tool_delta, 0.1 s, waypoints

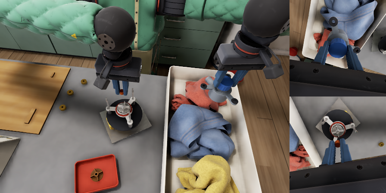R -55 436 326, 0 100 1, -99 0 11, 13. L 244 391 329, 0 100 1, -100 0 -6, 40. Base. Camera 1470, 3 82 57, 100 -3 0

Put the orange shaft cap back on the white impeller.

R499500506500501500487 L500499500500500500490 B500500500
